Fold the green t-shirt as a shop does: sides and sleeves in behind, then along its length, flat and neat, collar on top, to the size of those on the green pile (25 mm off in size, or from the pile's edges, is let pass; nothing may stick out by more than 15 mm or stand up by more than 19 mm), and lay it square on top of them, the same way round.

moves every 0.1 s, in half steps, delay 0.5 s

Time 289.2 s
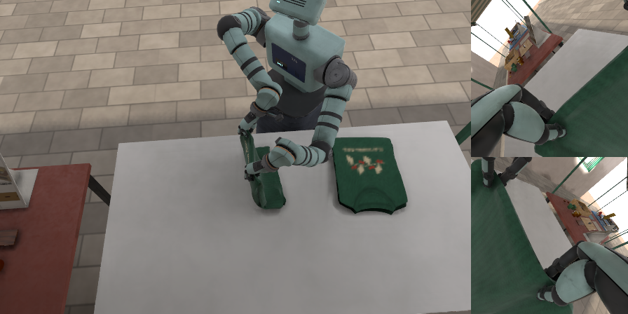C560 R500763425499600501412500453003t507527605i518541605m501544606e486694498 L505763379500600501599500511002t516471606i517455606m503456605e571769410

hold
hold
hold
hold
R502496504 L502494504
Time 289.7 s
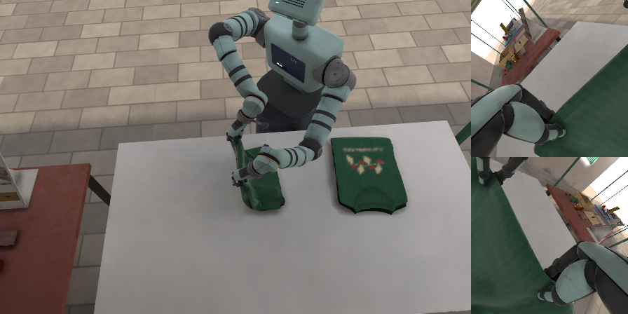C560 R491771424502600501411503455003t507527605i518541605m501544606e480700498 L496771378503600500599497511002t516471606i517455606m503456605e564770413

hold
hold
hold
hold
hold
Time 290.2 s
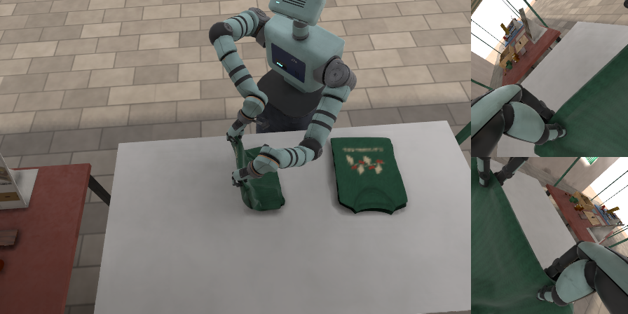C560 R491771424502600501411502455003t507527605i518541605m501544606e480700498 L495771378503600500599497511002t516471606i517455606m503456605e564770413

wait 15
R502496504 L502496504 B501499500
R504496506500502500500 L504496506 B502498501
R506498508 L504496506500502500500 B504496503
R508498508500502500500 L506496506 B505495504
R508496508 L506496508500502500500 B506494505
R512496510500502500500 L510496510 B508493506
R516496512500502500500 L512496510500502500500 B509491506
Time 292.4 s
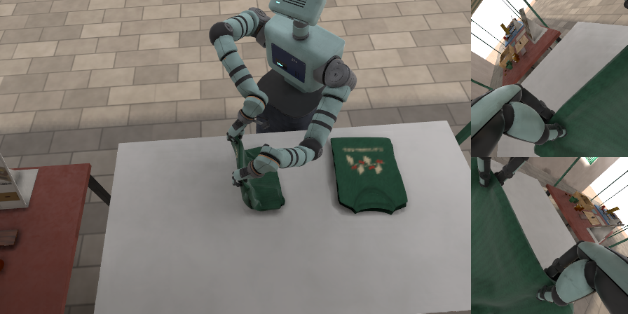C560 R491771424502600501411502455003t507527605i518541605m501544606e480700498 L496771378502600500599497511002t516471606i517455606m503456605e564770413

R516498510500502500500 L512496508500504498500 B509490507
R516496512500504500500 L512496510 B510490508
R518496514 L514496512500504500500 B511490508
R518496512500504498500 L514496512 B511489508
R518496512 L512496510500504500500 B511489508
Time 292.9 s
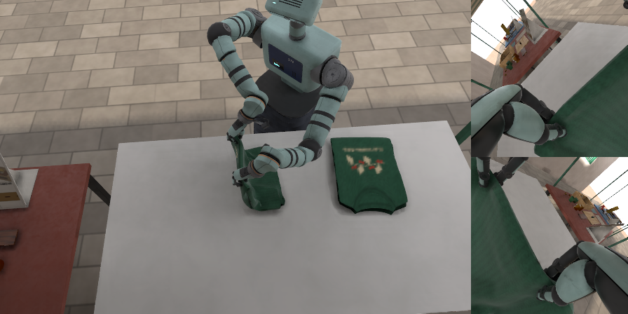C560 R491771424502600501411502455003t507527605i518541605m501544606e478699496 L496771378502600500599498511002t516471606i517455606m503456605e563771413

R518496514500502500500 L512496512 B511489508
R518498514500504500500 L514496512500502500500 B511489508
R518498512500504500500 L514496512500504500500 B511490508
R516496510 L512496510 B510490507
R516496510500502500500 L512496508502502500500 B509491507
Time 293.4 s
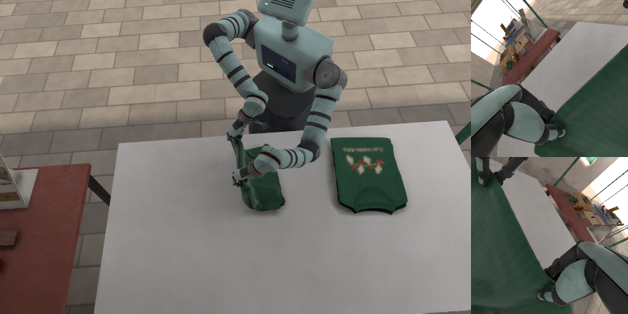C560 R491771424503600501410503456003t507527605i518541605m501544606e474697493 L496771378503600500599497511002t516471606i517455606m503456605e562773413

R514496512500504500500 L510494510500502500500e500502502 B508492506
R512496510 L508494508500504500500 B507493505
R510496508 L508496508 B506494504
R508496508 B505496503
R504496506500502500500 L504496504 B503497502
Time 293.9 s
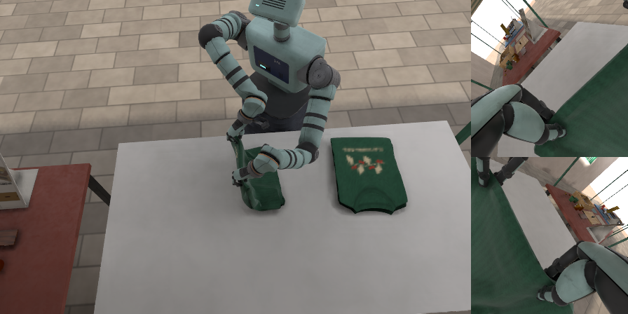C560 R491771424503600501411503455003t507527605i518541605m501544606e470695490 L495771378502600500599498511002t516471606i517455606m503456605e561774412

hold
R502496504
hold
L500496504
hold
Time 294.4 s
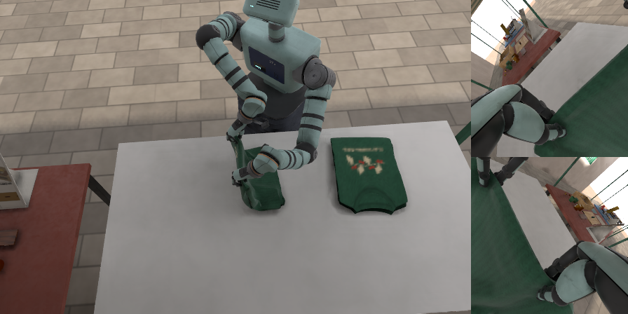C560 R490771424503600501411503455003t507527605i518541605m501544606e469694488 L495771378502600500599497511002t516471606i517455606m503456605e559775412

R498498504
hold
hold
hold
hold
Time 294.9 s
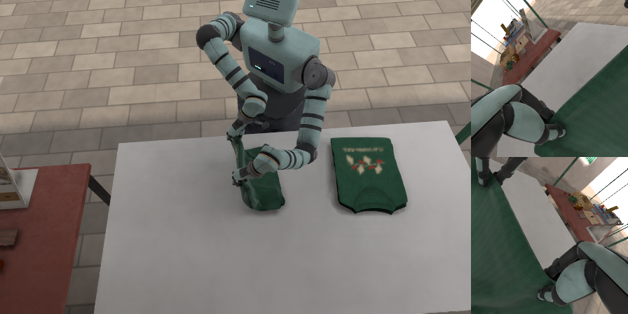C560 R491771424502600501410502456003t507527605i518541605m501544606e469694488 L496771378502600501599498511002t516471606i517455606m503456605e559775412

hold
hold
hold
L500496504
hold
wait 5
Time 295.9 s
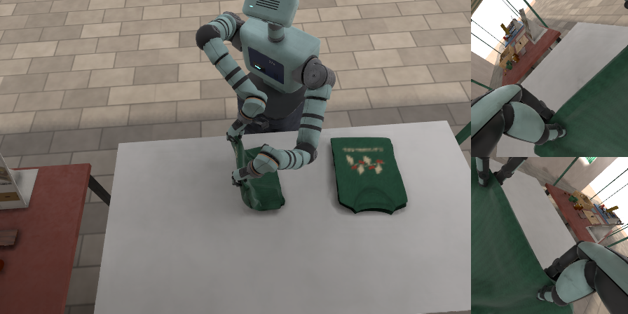C560 R491771424502600501410503456003t507527605i518541605m501544606e469694488 L495771379503600501599497511002t516471606i517455606m503456605e559775412

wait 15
R472522500500504502500 L472520500498500502500
R444548497498508506500 L444546497498500506500
R432556495 L432556495
R434556495 L434556495
R436558497 L436556497
R438560499 L440556497
R440558497 L442556497
R440556497 L442556497
R442556497 L444554497
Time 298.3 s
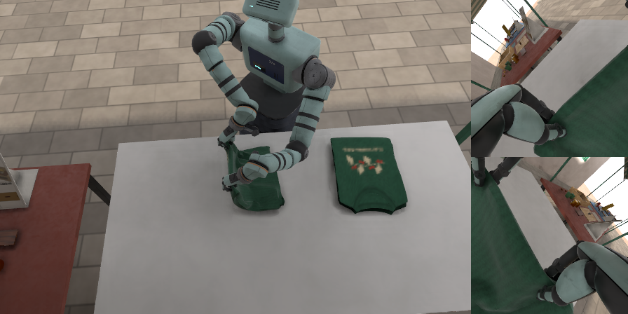C560 R479781423500600500409500459003t507527605i518541605m501544606e464699486 L484781377500600501599500511002t516471606i517455606m503456605e552779416

R446556497 L448554497
R450554499 L452552499
R456550499 L456548499
R462544499 L464544499
R470540500 L472538498
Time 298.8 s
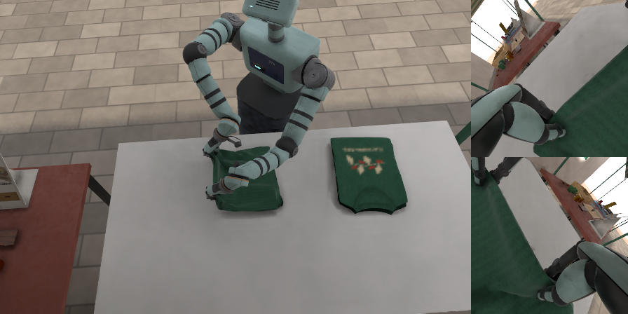C560 R462798421500600500409500459003t507527605i518541605m501544606e454711485 L467798376501600501599499510002t516471606i517455606m503456605e542778421

R482524502 L486520500
hold
L502498504
hold
hold
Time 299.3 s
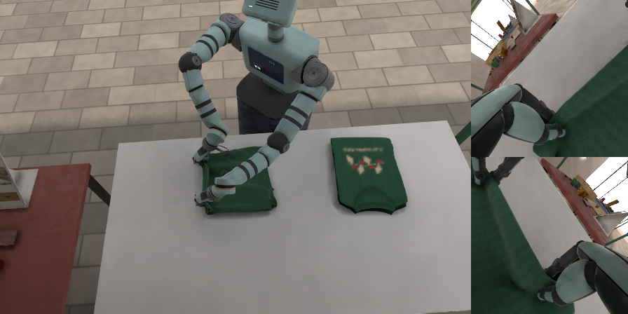C560 R450812420500600500409500459003t507527605i518541605m501544606e448723485 L455813374500600501599499510002t516471606i517455606m503456605e534772423

hold
R494500500t508528489i498485492m503490494 L496496502t499474488i499518492m501506496
R488498498t506514495i499498498m502499497 L492494500t498488495i500505497m500497499
R486496498t505496499i500514500m502513499 L488492500t497506499i501489500m500487500
R486492500t505488499i500519500m502516499 L488490502t497514499i501483500m500483500
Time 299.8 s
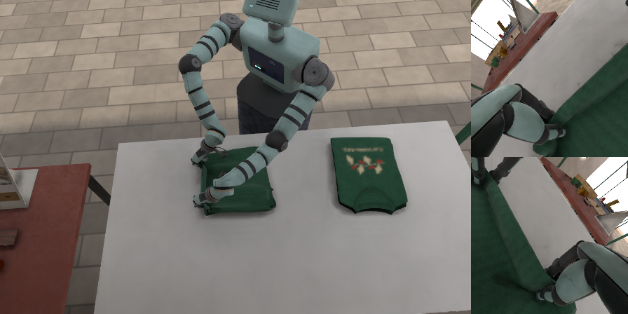C560 R449814420500600500409500459003t507527605i518541605m501544607e447726485 L454815374500600500599500511002t516470606i517455606m503456605e531770423

R490486502t505485500i500520499m502515499 L492484504t497517499i500481498m500483499
R496478502t503487500m501511499 L496476504i500487498m500490500
R500464502t500495500i500505499m501505499 L502462504t499505500i500496499m500496500
R504450502t499500500m500501500 L510450506
R512440504i500498500 L516438508
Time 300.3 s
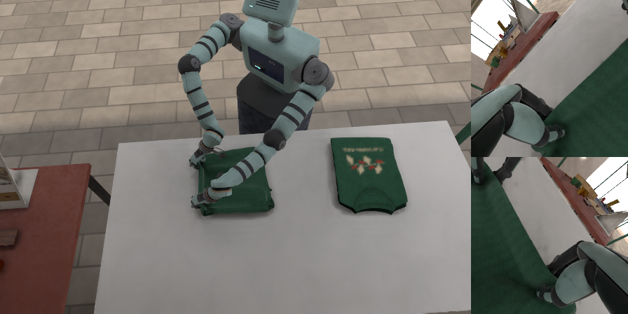C560 R447814419500600500409500459010t510527604i518549606m502551606e446726486 L451814374500600500599500511010t515472605i518450606m503449605e529767423

R520436504 L520436506t500499500
R514458504i500499501 L516458504
L508484504
hold
hold
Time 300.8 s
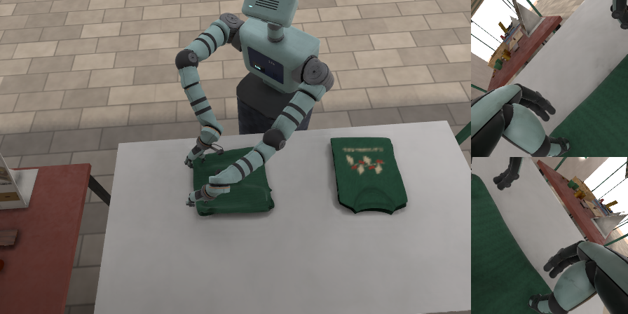C560 R446806419500600500409500459037t513515604i518564605m504564605e445721487 L451805374500600500599500511037t512486604i518436605m503436605e529765422

hold
hold
R502494504 L502494506
R500494504 L502496508
hold
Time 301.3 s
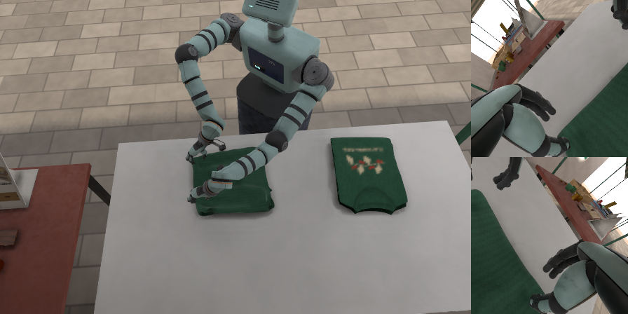C560 R448799419500600500409500459035t513515604i518563606m504563605e446715488 L453799374500600500599500511036t513485604i518436605m503436605e531767421

R500498504 L502496504
hold
hold
B502497503
B510489513
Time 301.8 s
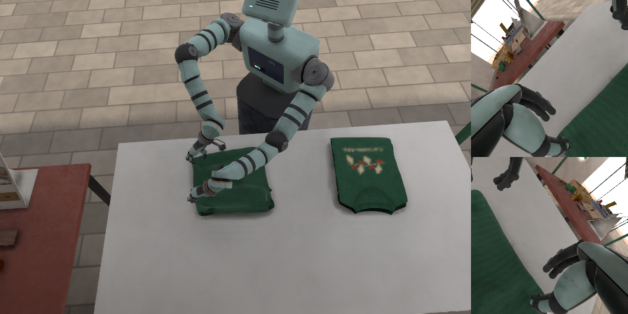C560 R448799420500600500409500459035t513515604i518563606m504563605e446715489 L453799374500600500599500511036t513485604i518436605m503436605e531767421

B520478526
B528468537
B534461545
B537458548
B537460547
B532465542
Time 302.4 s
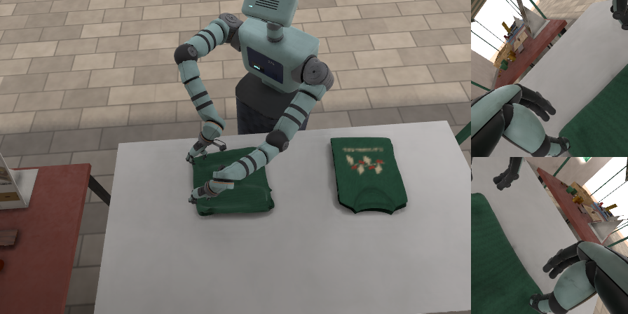C560 R449798417499600500410499457035t513515604i518563606m504563605e443715487 L455798372499600500599501513036t513485604i518436605m503436605e530767421

B524473532
B514484519
hold
hold
hold
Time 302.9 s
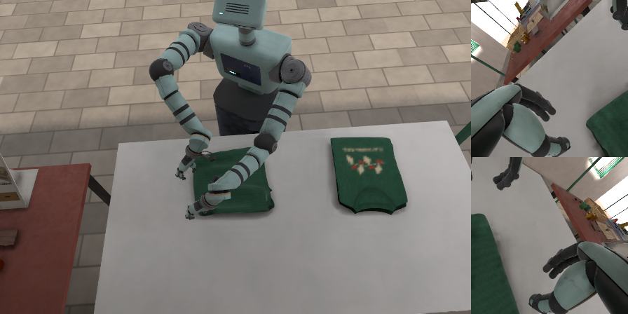C560 R438799400500600500419500442035t513515604i518563606m504563605e424715469 L452799357500600500595500530036t513485604i518436605m503436605e521767419

hold
hold
hold
hold
hold
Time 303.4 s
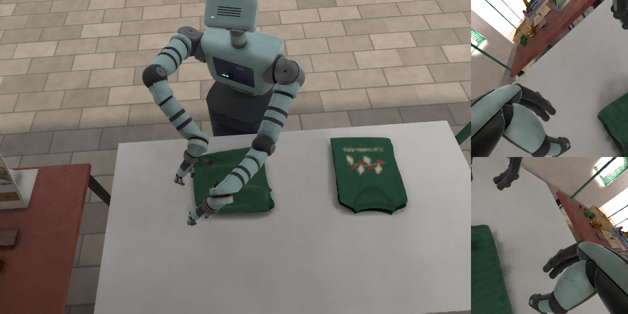C560 R438798396500600500422500438035t513515604i518563606m504563605e418715462 L454798353500600500594500535036t513485604i518436605m503436605e518768417

hold
hold
R508494508500484500500t500496500i500505500m500505500 L508492504500504500500t500504500i500496500m500496500
R516490512500470500500 L514488506500510500500
R520486514500466500500t500496500i500504500m500504500 L518484508500512500500
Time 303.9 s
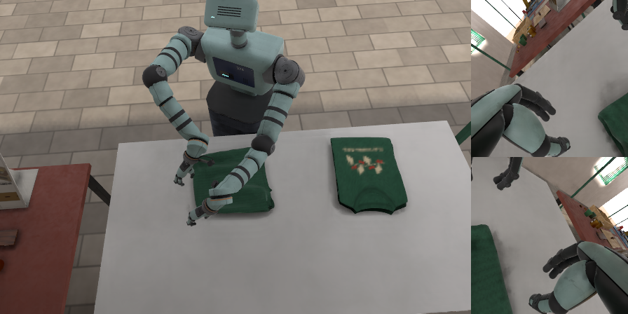C560 R438799395500600500421500438035t513515604i518563606m504563605e418715462 L454799353500600500594500534036t513485604i518436605m503436605e518767417

R522486516500464500500 L522484508500512500500
R524486518500464498500 L524486508500512500500
R526488520500464498500 L524486508500510500500
R528490520500464500500 L524486508500510500500
R528490520500464500500 L526486510500512500500
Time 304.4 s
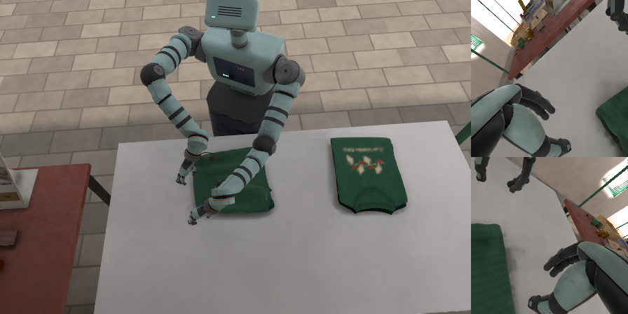C560 R440798397500600500431500427042t512513604i518567606m503567605e416714463 L456797353500600500595500530042t512488604i518433605m503433605e519768417

R532488520500464498500 L530486510500512500500
R532488522500464498500 L530486508500512500500
R534490524500464500500 L530486508500512500500
R534490524500466500500 L532488510500510498500
R536490523500464500500e492500504 L532488510500510498500
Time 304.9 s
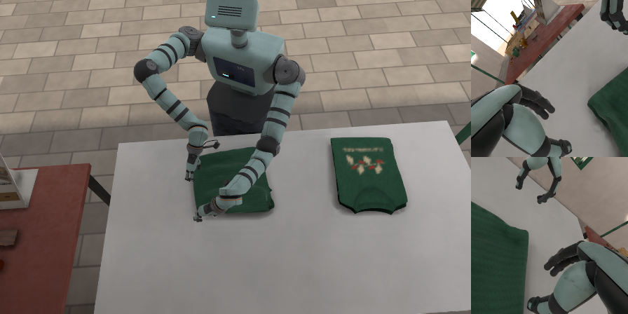C560 R448795401499600500460500408044t512511604i518567606m503568605e410712466 L462794354500600500598500520044t512489604i518433605m503432605e522769416

R538490523500464498500e496500502 L532488510502512500500
R538492525502464498500e496500502 L534490510502512500500
R538494525502464500500 L536490509500512500500
R538494525500464500500 L536488509500512500500
R540494527500466498500 L534490510500510500500
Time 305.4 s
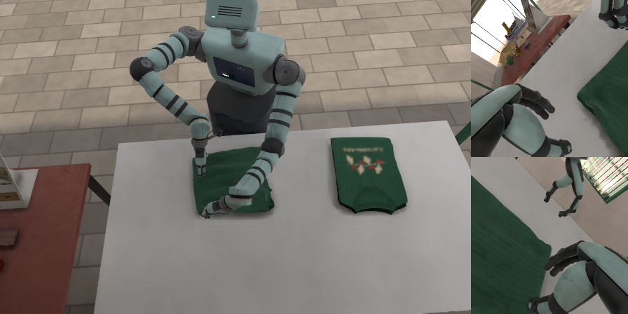C560 R457793407500600499493499400044t512511604i518567606m503568605e406712468 L471792356500600499600500509044t512489604i518433605m503432605e527771416

R540494527500466498500 L536492509500510500500
R540494527500464500500 L536494509502512498500
R540496525500464500500 L536492509502512498500
R542496527500464498500 L538492509500510500500
R542496527500464498500 L536494509500510500500
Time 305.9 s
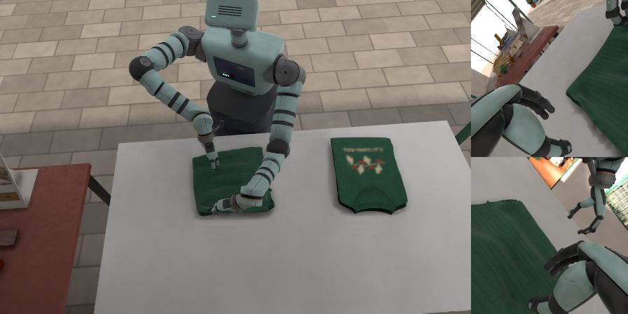C560 R468792413500600500528500404044t512511604i518567606m503568605e406711469 L480790357500600499600500498044t512489604i518433605m503432605e532772415

R540498527500464500500 L536494509500512500500
R540498527500464500500e524490492 L536494511500512500500
R542500527502464500500e530490490 L536496511500512500500
R540500527502466500500e528494490 L536498509500512500500
R540500527500466498500e524500490 L536496507502510498500
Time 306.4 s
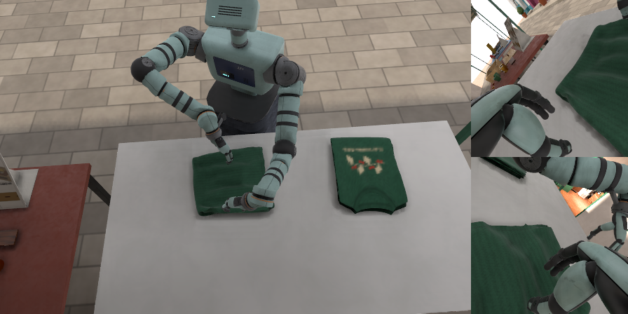C560 R480791419500600500558500419044t512511604i518567606m503568605e408711468 L490789359500600500599500488044t512489604i518433605m503432605e539773414

R538502527500464498500 L534498510502510498500
R536502527500464500500 L532498510500512500500
R538502527500464500500 L532498510500512500500e528492498
R538504525500464500500 L532500510500512500500e530490500
R536504525500464500500 L532500510500510500500e530488500
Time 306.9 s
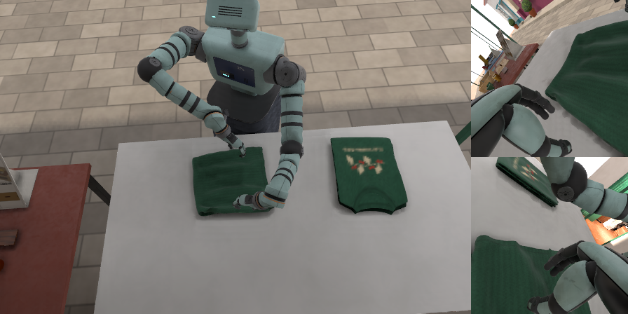C560 R491791426500600500582500443044t512511604i518567606m503568605e415709465 L501788361499600499597501477044t512489604i518433605m503432605e546774414

R534504524500464498500 L532500510500510500500e530488498
R532504524500462498500 L530502510500512500500e524490498
R532504524500464498500 L528502508500512500500
R530504522500464498500 L526502508500512500500
R528506522498464500500 L526502508500510500500
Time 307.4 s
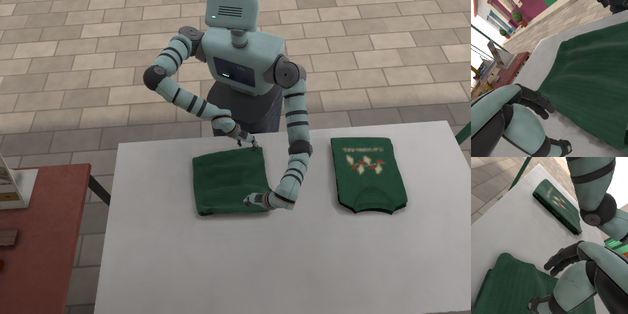C560 R502793432499600500597501474044t512511604i518567606m503568605e418716461 L510789362500600500594500466044t512489604i518433605m503432605e554773414

R528506520498464500500 L524502508500510500500e518488498
R528506520500466500500 L524504508500512498500e520486498
R524508518500466500500 L522504508500512498500e514488498
R522508516500464500500 L520504508500510500500e510490498
R520506516500464500500 L516504506500510500500e508490498
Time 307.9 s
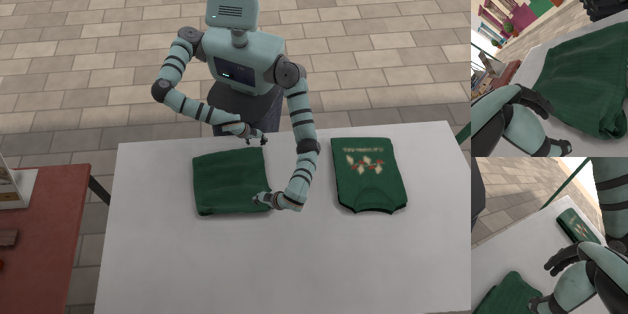C560 R511795438500600501600500509044t512511604i518568606m503568605e422730458 L518791364499600500590500456044t512489604i518433605m503432605e562771414

R518504516500468500500 L514504506500510500500e506490496
R510502510498480500500 L508500506500506500500
L502496504500502500500
hold
hold
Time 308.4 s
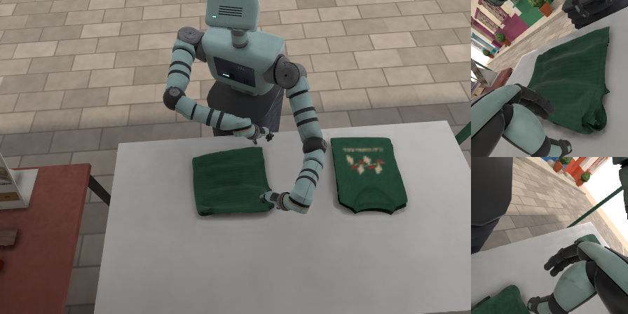C560 R519798442500600501591500542044t512511604i518568606m503568605e431739456 L525793365500600500585500447044t512489604i518433605m503432605e568768415

R498498502
hold
R498498502 L500498502
R498498502
R498498502 L498496502
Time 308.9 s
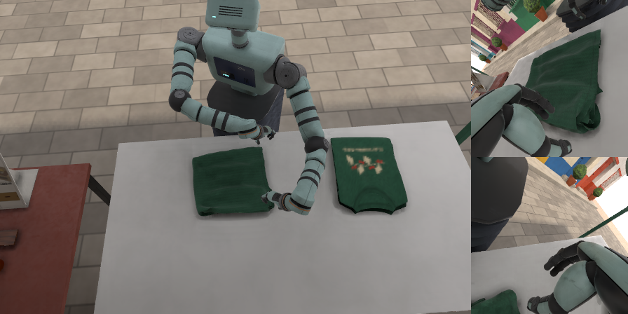C560 R521798443500600500585500553044t512511604i518568606m503568605e436742456 L526794365500600500583500444044t512489604i518433605m503432605e569767415

R498498502
hold
hold
R496504504500498502500 L500506508502496504500
R494512506498498502500 L502516512506492510500
R492516506496498504500 L504518514506490512500
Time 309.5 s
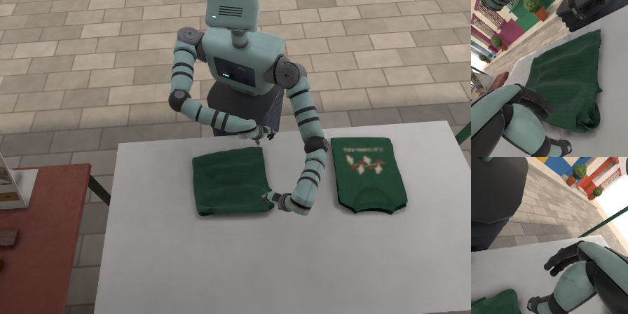C560 R520799443500600500585500553044t512511604i518568606m503568605e436742456 L526794365500600500583500444044t512489604i518433605m503432605e569767415

R492516506 L504518514506490510500
R494514506498496504500 L504520514506490510500
R492514506498496504500 L502520514506490512500
R492514506496498504500 L502518514506492512500
R492514506496498504500 L504518512506492510500
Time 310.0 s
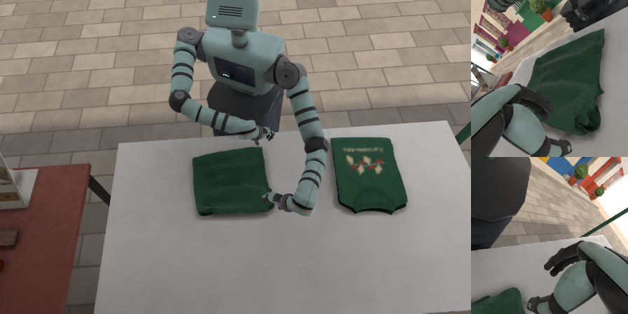C560 R519801443499600499584502553044t512511604i518568606m503568605e436743456 L526796366495600503585506447044t512489604i518433605m503432605e570770416

R492514506498498504500 L504518512506490510500
R494514506498498504500 L502518514504490510500
R496506506498498502500 L502510510502494506500
R498500504
hold
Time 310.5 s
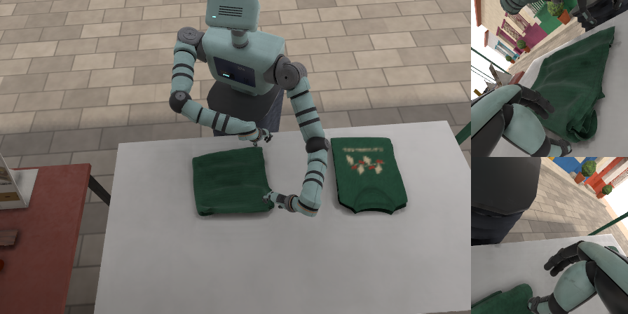C560 R517806444495600497583506555044t512511604i518568606m503568605e436744456 L527802369484598508588518456044t512489604i518433605m503432605e573776420

hold
R498502504 L498502504500500502500
R498508504 L498508504
R500512504 L500512504500500502500
R498512502e506502500 L500512504502500504500
R498510502498500502500e506500500 L500512504
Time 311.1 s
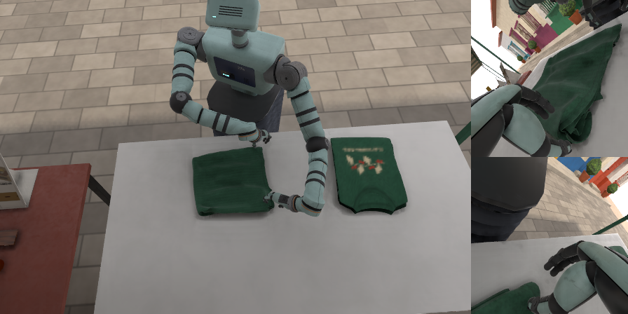C560 R516809444493600495582509557044t512511604i518568606m503568605e436745456 L528806371478597510589524461044t512489604i518433605m503432605e574781424

R498510504 L498512506500500502500
R498512504 L498512506500500502500
R498510504 L500512504500500502500
R498510504 L500512504500500502500
R498512504498500500500 L498510504502500504500
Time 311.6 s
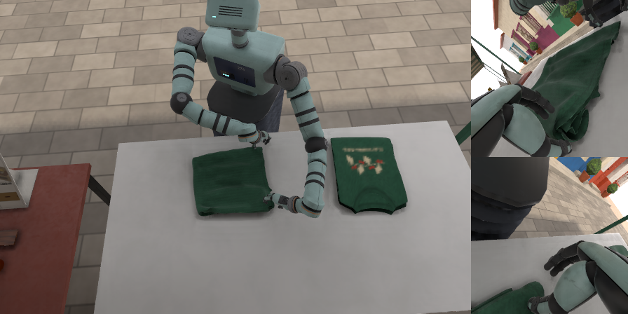C560 R516811444493600496582508557044t512511604i518568606m503568605e437746457 L527809371476596511588527462044t512489604i518433605m503432605e573782425

R498512504 L498510504
R498510504 L498510506500498502500
L498506506
hold
R500498502 L500496502
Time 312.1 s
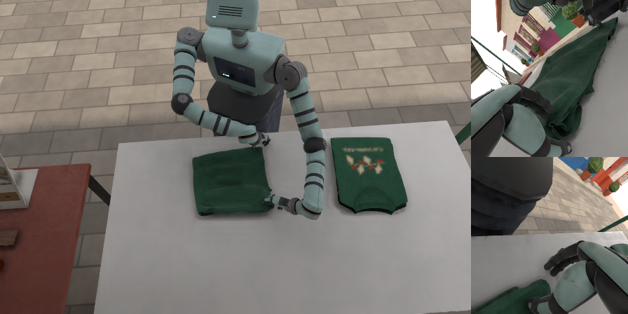C560 R516815445492600495582510557044t512511604i518568606m503568605e437748457 L527814372473596511588529462044t512489604i518433605m503432605e572784426

hold
hold
hold
R498498502t500505500i500496500m500496500 L498498502t500495500i500504500m500504500
R496500500t500506500i500495500m500495500 Lt500494500i500505500m500505500
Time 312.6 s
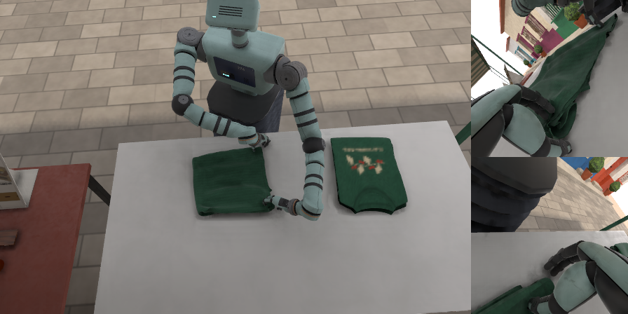C560 R516818445492599494582510557044t512511604i518567606m503568605e437750457 L527816372471595512587531463044t512489604i518432605m503432605e571785427

R496500500i500495500m500495500 L498498504
R496500500t500505500i500494500m500495500 L496498504t500496500i500505500m500505500
R496500500t500504500i500494500m500495500 L496500504t500496500i500505500m500505500
R494500500t500504500i500494500m500495500 Lm500505500
Rt500504500i500494500m500495500 L498500504t500496500i500505500m500505500
R496500500t500504500i500493500m500495500 Lt500496500i500505500m500505500
R496500500t501505500i500493500m500495500 L498500504m500505500
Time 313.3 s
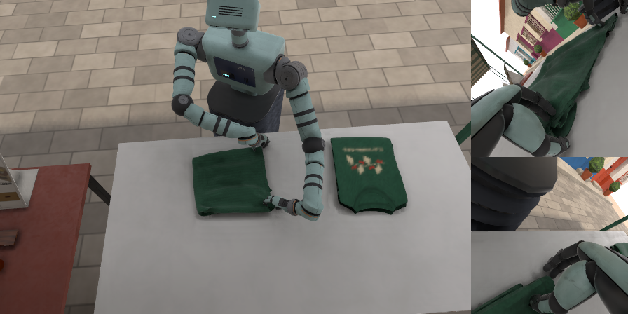C560 R516818445492599494582510557036t512515604i518564606m504563605e437750457 L527817372472595512587531463034t513484604i518437605m503437605e571785426

R496500500i500493500m500495500 L496500504t500496500i500505500m500505500
R496502500t500505500i500493500m500495500 Lt500496500i500505500m500505500
R496502500t500506500i500493500m500495500 L498502502i500505500m500506500
R496502502i500493500m500495500 L498502502t500496500i500505500m500506500
R496502502t500506500i500492499m500495500 L496502504t500497500i500505500m500506499
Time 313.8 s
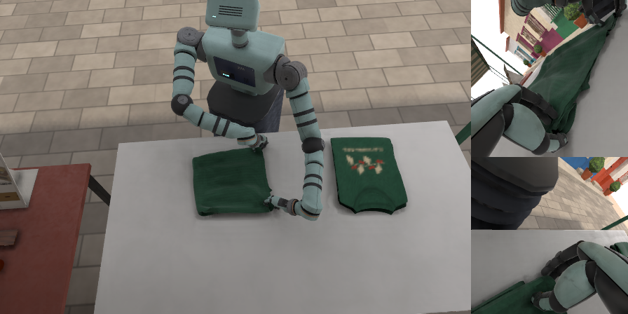C560 R515818444492599494582510557024t512519605i518555606m504555605e437750457 L526817372472595512587531463022t513478604i518444605m503443605e571786427

R496502500t500502500i500492498m500495500 Lt500496500i500505500m500507499e488504498
R496504500m500494500 L498502502t500496500i500506500m500507499
R496504500m500494500 Lt500496500i500506499m500501499
Rm500494499 Lt500495500i500507499
Rt501504499i500498499m500498499 Lt500494500i500506498
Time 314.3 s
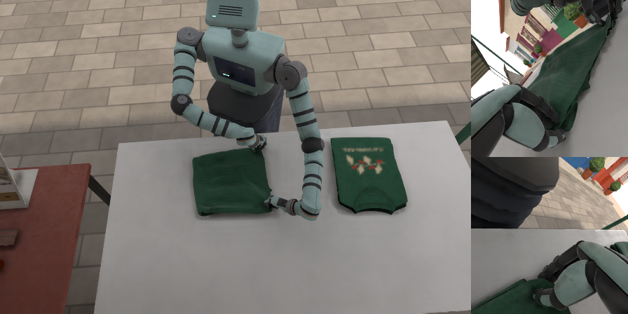C560 R514818444492599494582511557012t512523605i518546606m504549606e436750457 L526817373471595512587531463011t513473604i518450606m503449606e570786427

Rt501508498i499496498m500498498 Lt500494500i500505499
Rt501512497i499494497m500497498 Lt500494499
Rt501513497i499493497 Lt500493499m501500500
Lt499492499i499503499
hold
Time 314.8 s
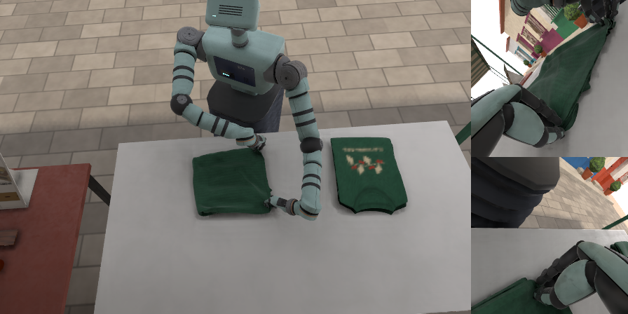C560 R514818443492599494582511557004t512524605i518539605m503542606e436750457 L525818373471595512587531463003t513470605i518457606m503451605e569787427

Lt500494499i499503499m500501500
Rt501513497m501497499 Lt501493497i499506498m500503499
Lt501487495i499509496m500505498
Rt502516495i497493497m501496498 Lt502483494i498511495m500506498
Rt502522492i496490495m500494497 Lt503478491i498514493m500508497
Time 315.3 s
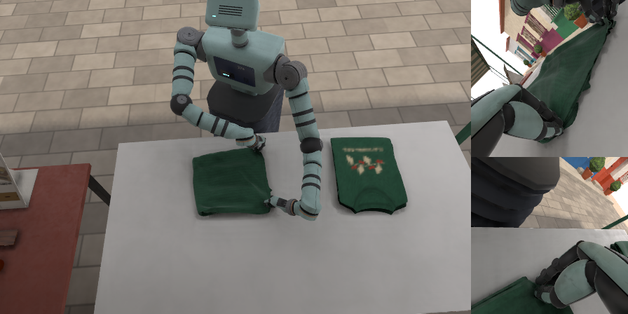C560 R513818443491599494582511556000t512526605i520537604m503541605e436750457 L525818373471595512587531463000t513465606i518459605m504450605e569787427

R498500504t502523491i496489494m500493496 L498498504t504479491
R494490504502502498500 L494488502500498496500i496510495
R492480502502506496500 L490476500498494492500i498511494
R490472502502508496500i498487493 L488470502496492492500t505483492
R488470502504506496500 L488468504498492492500
R488470502504506496500 L490468502498492492500
R488472500502506496500 L490470500498494492500
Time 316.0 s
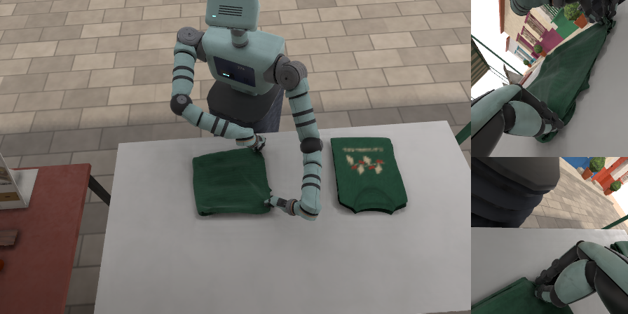C560 R513818443491599494582511557000t512527605i519537604m503540605e436750457 L525818373471595512587531463000t510459604i518464603m503452604e569787427

R490472500502506496500 L490470500498494492500
R490472500504508496500e484484500 L488472502496492492500
R490472502504508496500 L488470502496492492500
R488472502502506496500 L490470502498492492500
R488470500502506496500 L490470500498492492500
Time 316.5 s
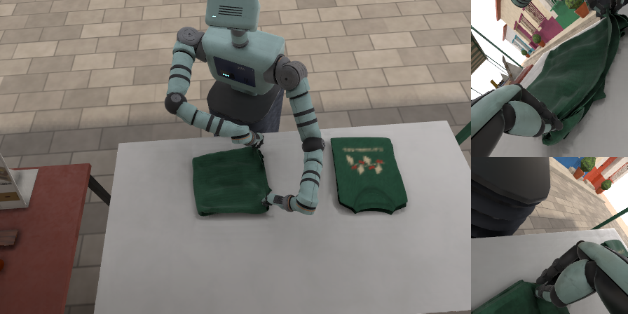C560 R511811443495600497585506552000t511528604i518538604m503539604e430747457 L523811372478597508592523468000t510458603i517464603m503453604e571786427

R490474500502506496500 L490472500498494492500
R494484502 L494482502
L498492502
hold
hold
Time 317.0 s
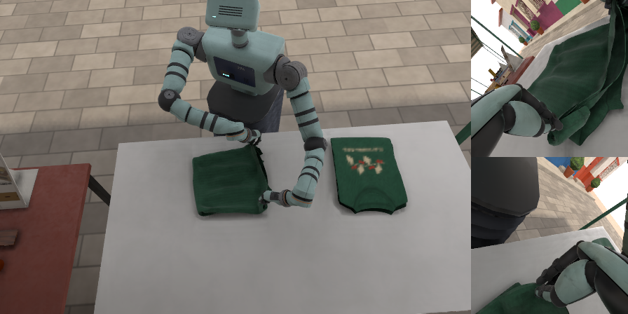C560 R508804443498600499589502546000t511528604i518538604m503539604e425743458 L520804372486599504596515474000t510457603i517464603m503453604e573784426

hold
hold
hold
R494472502500506500500 L494472502498496498500
R488446502500510500500 L486446500498492496500e496480484
